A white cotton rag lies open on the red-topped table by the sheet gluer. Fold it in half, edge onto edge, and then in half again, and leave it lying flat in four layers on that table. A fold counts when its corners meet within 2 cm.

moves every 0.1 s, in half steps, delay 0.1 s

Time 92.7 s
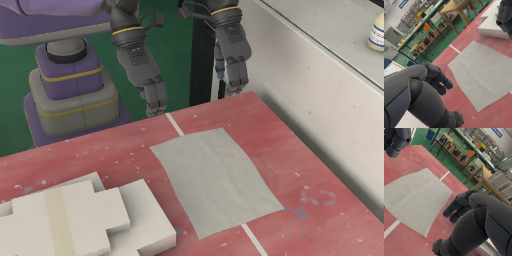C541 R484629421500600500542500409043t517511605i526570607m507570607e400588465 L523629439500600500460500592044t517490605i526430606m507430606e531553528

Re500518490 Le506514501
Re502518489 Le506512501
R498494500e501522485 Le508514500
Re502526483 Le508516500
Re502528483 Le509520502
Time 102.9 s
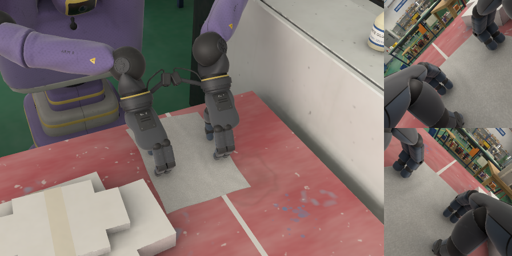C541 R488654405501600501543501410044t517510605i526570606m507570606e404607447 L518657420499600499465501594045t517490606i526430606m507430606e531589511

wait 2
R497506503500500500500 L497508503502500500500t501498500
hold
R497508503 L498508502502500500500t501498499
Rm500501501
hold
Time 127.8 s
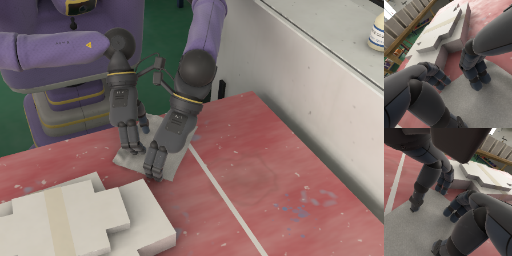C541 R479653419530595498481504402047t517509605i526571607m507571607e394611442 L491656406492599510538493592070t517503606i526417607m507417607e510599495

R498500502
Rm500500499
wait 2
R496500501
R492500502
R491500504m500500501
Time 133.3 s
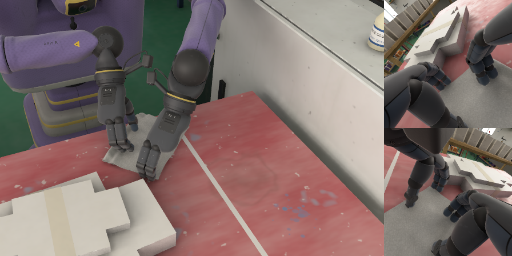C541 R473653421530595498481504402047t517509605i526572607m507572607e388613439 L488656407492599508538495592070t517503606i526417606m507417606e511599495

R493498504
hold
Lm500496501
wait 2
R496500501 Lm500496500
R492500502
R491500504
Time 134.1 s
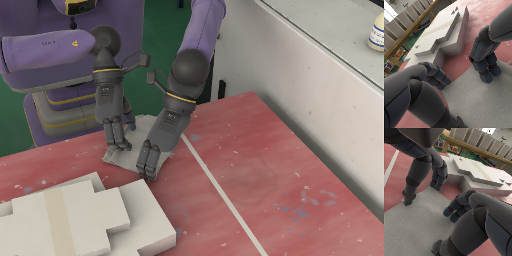C541 R471653422530595498481504402047t517509605i526571606m507571606e387613439 L488656407492599508538495592070t517503606i526417607m507417607e511599495

R491500504
hold
Rm500501500
hold
hold
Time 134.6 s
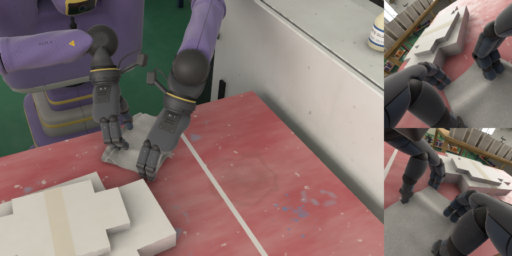C541 R470653422530595498481504402047t517509605i526571606m507571606e386614438 L488656407492599508538495592070t517503606i526417607m507417607e511599495

R496484501 L497490505t500489500i500511500m500510500
R495470503 L498474509504502499500m500511500
R495470507493504497500 L497472525500508498500t500493500i500506500m500506500
R496480511489506496500m500500501 L496482544495514497500t500493500i500505500m500502500
R496488511487506497500m500500501 L496492554493516497500t500498500i500502500m500502500
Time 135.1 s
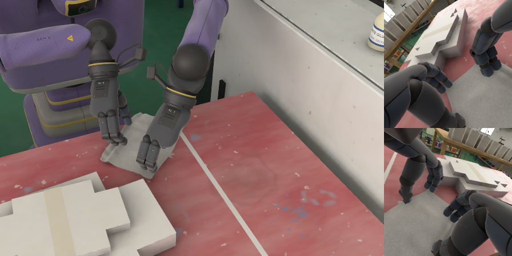C541 R469649422530595496480502402047t517509605i526572606m507572606e386612438 L487653409493599509540494591051t517493606i526426607m507426607e514597497

R498496509489504498500m500499500 L493500553493514497500t500494499i500507499m500504499
R502514510494502499500m500500499e509504504 L494514538496508499500t501483498i500515498m500508499
R506528509m500500499e512510508 L495526522500504500500t500501500i500499500m500499500e508510506
R505520503498502500500m500501500 L496520509i500496500m500496500
Rm500500501 L497504503
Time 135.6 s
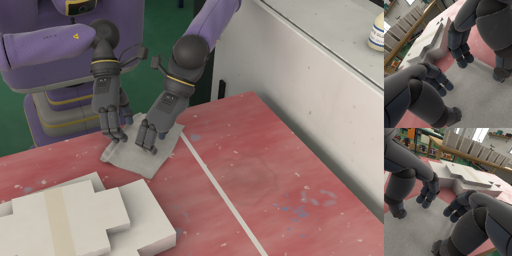C541 R470651425531594488477495403047t517509605i526571606m507571606e387613438 L486656419495600505549498587032t517482605i526434606m507434606e525596505

R497498503
Lm500498501
L498498502
R498498500500502498500 L498494502
R498498500500506498500 L498492500
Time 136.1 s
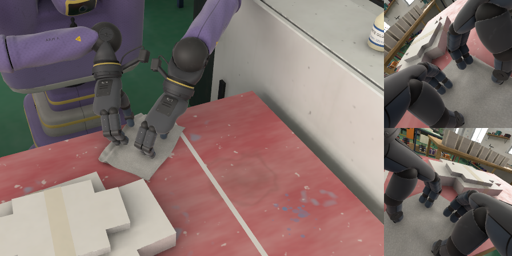C541 R470652425531594487476494403047t517509605i526571607m507571607e388614439 L486656420495600505549498587046t517490606i526429606m507429606e525596505

R496496501 L497492497498504498500
R498498500500502500500 L497494495496508499500m500501500
R498500500 L495500497496506501500
R498502502 L498506498
R498502502
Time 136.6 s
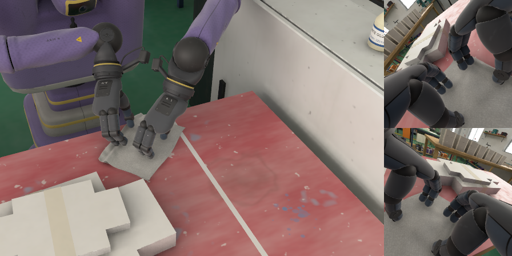C541 R470652424531594486473494404047t517509605i526571607m507571607e388614439 L486656418496600503553499585047t517491606i526428606m507428606e524597504

L498498502
hold
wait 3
L498500502
R500502502 L498502502
R502504502 L497504503m500500501
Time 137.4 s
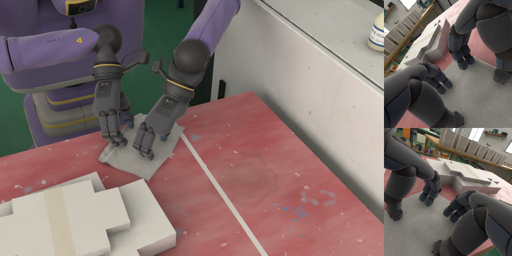C541 R470653424531594486473494404047t517509605i526571607m507571607e388614439 L486656418495600503553500585046t517491606i526429606m507429606e524598504

R502506500 L497506503
R500506500
R500508500m500500499
L499508504
hold
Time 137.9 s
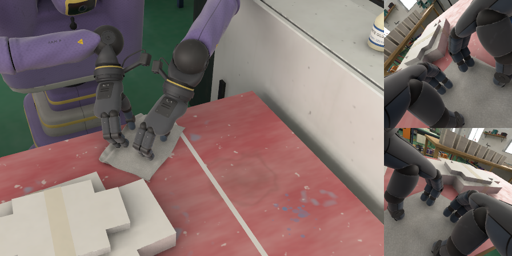C541 R470654424531594485473494404047t517509605i526571606m507571606e389615440 L486656418496600502553500585047t517491606i526429606m507429606e524598504

R498506500m500501500
Lt500500499
hold
Rt500500501
Lm500499501
Rm500501501
hold
Rm500500501 L499508504500500502500t500500501
hold
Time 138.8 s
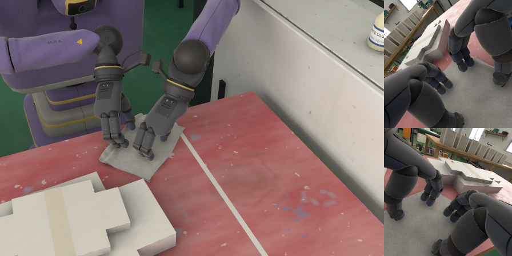C541 R470654424532594486473495404047t517509606i526572607m507572607e388615440 L486657418495600502553501585047t517491605i526429606m507429606e524598504

hold
hold
Rt500503500i500495500m500495500 Lt500495500i500505500m500505500
L497510503502500500500
Ri500495500m500495500 Li500505500m500505500
Ri500495500m500495500 L499508504t500495500i500505500m500505500
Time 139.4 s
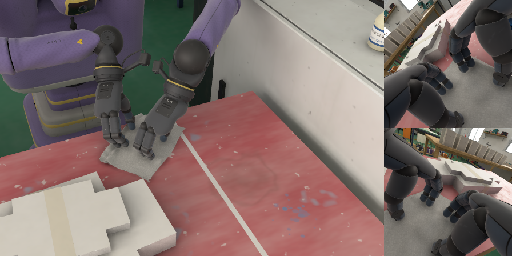C541 R470654424532594486473494404045t517509606i526569607m507569607e388615440 L486656418495600502552501585043t516490606i526431607m507431606e524598504

Ri500495500m500495500 Li500505500m500505500
Rt500499500i500495500m500495500 Lt500496500i500505500m500505500
Ri500495500m500495500 L499510504t500496500i500505500m500505500
R499508504i500494500m500494500 Lt500495500i500505500m500505500
Li500505500m500505500
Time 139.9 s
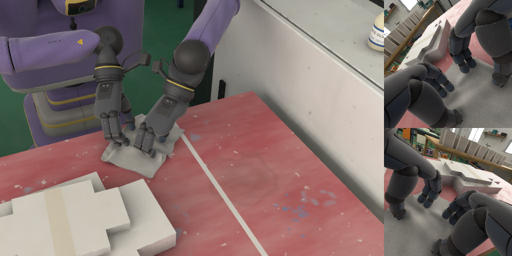C541 R470653424531594485473494404040t517509606i526565607m507565607e389615440 L486656418495600502552501585033t516487606i526438606m507438606e524598504

Ri500494500m500494500 Lt500494500i500505500m500505500
Ri500494499m500494499 L499508504i500505500m500505500
R499510506500500502500i500494499m500494499 Lt500494500i500504500m500504500
Ri500494500m500494500 Lt500493499i500504500m500504500
Ri500495500m500495500 Lt500493499i500504500m500504500
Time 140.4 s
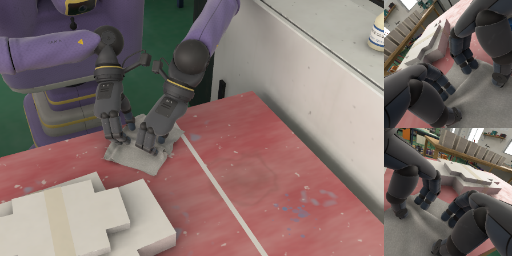C541 R470653424531594484473493404034t517509606i526558606m507558606e389615440 L486656418495600503552501585022t516483606i526445606m507445606e524598504

R498508502500500500500i500495500m500495500 Lt500493499i500504500m500504500
Ri500495500m500495500 L499508504t500495500i500504500m500504500
Ri500495500m500495500 Lt500496500i500504500m500504500
R499510506500500502500i500495500m500495500 Lt500496500i500504500m500504500
Ri500494500m500494500 Lt501495500i500504500m500504500
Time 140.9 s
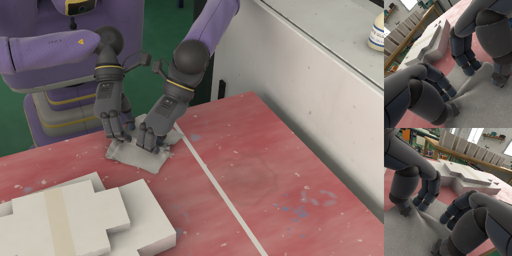C541 R470653424531594483473492404029t517509606i526553607m507553607e389615440 L486656418495600502553501585009t516476605i526451606m507451606e524598504

Ri500494500m500494500 Lt501495500i500504500m500504500
Ri500494499m500494499 Lt500494500i500504500m500504500
Ri500493499m500493499 L499510504t500494500i500504501m500504501
R499510506i500494499m500494499 Lt500499499i500505500m500505500
R499508506i500495500m500495500 L501508504t501492498i500503498m500502499
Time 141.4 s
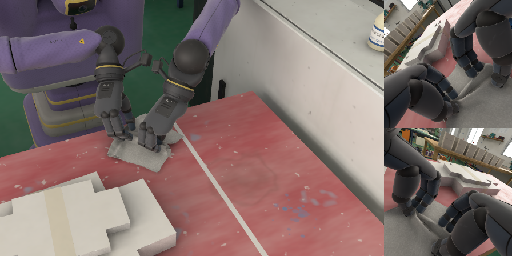C541 R470653424530594483473491404022t517508606i526546607m507546607e389615440 L486656418495600502552501585002t516473607i526456607m507456607e524598504

Rt500511499i500497499m500499499 L501506506t502478493i500511494m500506497
Rt501525496i500490494m500495497 L501506506t504467486i500517489m500510495
R497508507t503536490i500482488m500490494 Lt504464482i500521486m500512493
Rt503533487i500480487m500488494
Rt503527489i500482489
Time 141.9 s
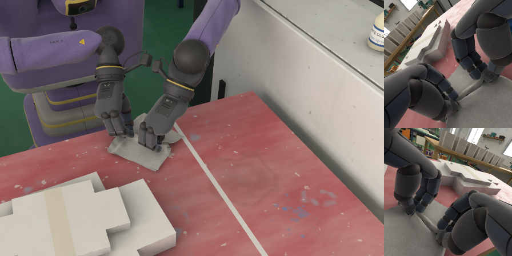C541 R470654424530594483473492404000t517525604i526539604m507539604e389615440 L486656418495600502553501585000t517471606i526457606m507457607e524598504

Rt503527488i500482489m500490496
R497498503500500500500t503528488 L501500504
R497484505498500500500t503529487 L501488504498500500500
R497468505496500501500t503530487 L501472504496500501500
R497454505496500501500t502526490i500486490m500493496 L501456504495500503500
R495458503496500501500t501520494i500490494m500496498 L499460504
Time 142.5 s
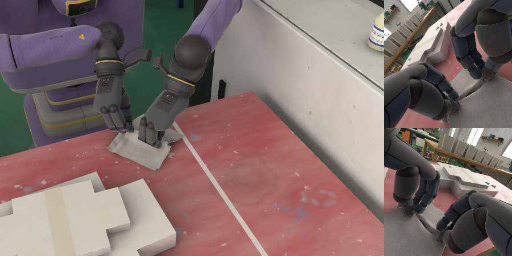C541 R470649424530594482473490404000t517526605i526537605m507537605e389614440 L486652418494600501553503585000t517470606i526457606m507457606e525597505

R496476501t501515495i500492495m500497498 L499478504
Rt501519494i500490494m500495498
Rt501514495i500492495m500497498
R497498503 L500498500
hold
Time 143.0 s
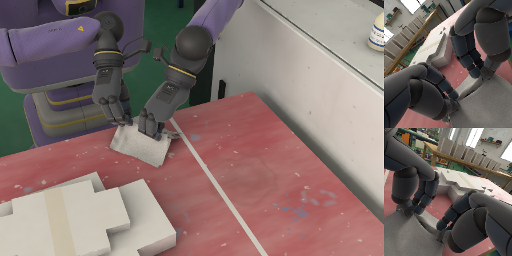C541 R470645424530593480473489404000t518526605i526538605m507538605e390611439 L486649419493600500553504585000t517470606i526457606m507457606e527595506

Rt501517494i500490494m500496497
Rt501521493i500488493m500494497
Rt502525490i500485490m500493496 Le495494497
Rt503528488i500484489m500492495 Le495480495
Rt503531486i500482487m500491494 L500496502e492472494
Le490470492
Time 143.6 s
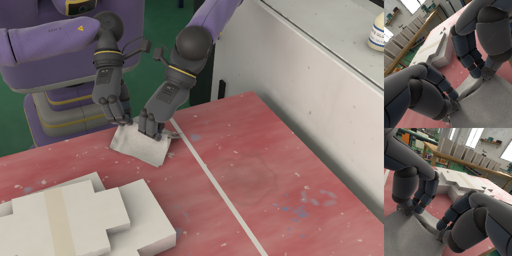C541 R470645425530593480473489404000t518526605i526538605m507538605e390611439 L486649419493600500553504585000t517470606i526457606m507457606e526593506

L500496500498500498500e488470492
L500496500e488472490
Le485472489
hold
Le492496494
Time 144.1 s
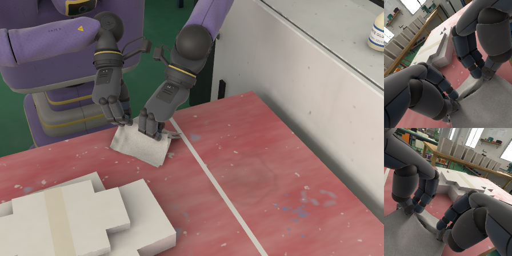C541 R470645425530593480473489404000t518527605i526538605m507538605e390611439 L486649419493600500553504585000t517470606i526457606m507457606e524583505

L502498502
hold
hold
R499466496493498504500e505474497 L502464498493500504500
R502436489483496506500 L504434491485498507500
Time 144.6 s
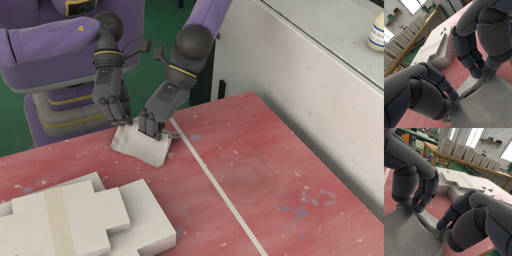C541 R470645425530593480473489404000t518527605i526538605m507538605e390611439 L486649419493600500553504585000t517470606i526457606m507457606e523582504

R506440474475492508500 L509440477478494511500
R510466455473490508500 L512464460474492512500
R515482437473488506500 L516482445474490512500
R515490429474488504500e497484497 L519488438476490512500e483546477
R516494425478490503500e500488498 L518492436480490511500
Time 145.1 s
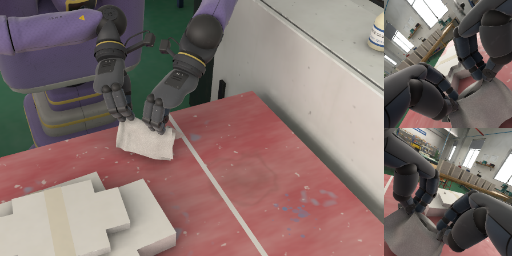C541 R473634414526589463481467408000t518527605i526538605m507538605e391603438 L489637409483596480546526585000t517470606i526457606m507457606e526584506

R515496429482492502500e502496500 L515494439483492508500
R507498457490494502500 L509498465491496504500
R501496485 L502498491
Rt503528487i500483488m500491495 L498494502
Rt502521492i500488492m500494497
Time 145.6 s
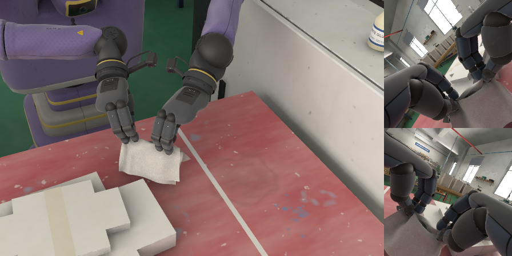C541 R476633400526585454488455411000t518527605i526538605m507538605e391601438 L493637396479592468539538584000t517470606i526457606m507457606e520593501

Rt501514495i500492495m500497498
hold
hold
hold
hold
